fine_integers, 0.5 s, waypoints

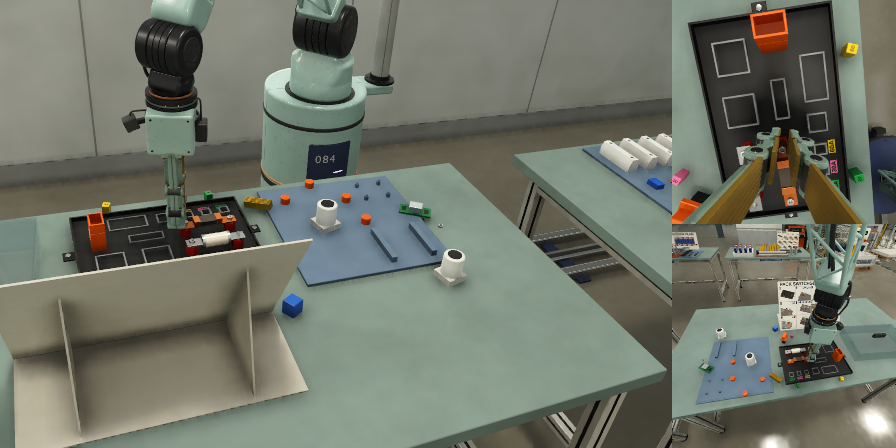R 551 -509 857, 0 0 -100, -96 28 0, 13. Base. Camera 1671 -719 1617, -74 37 -56, 38 92 10
55067,-50865,85668,-18848,25110,32,1310,0,0,0

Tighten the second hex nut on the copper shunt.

56194,-50627,85631,-27612,14979,72,1312,0,0,0
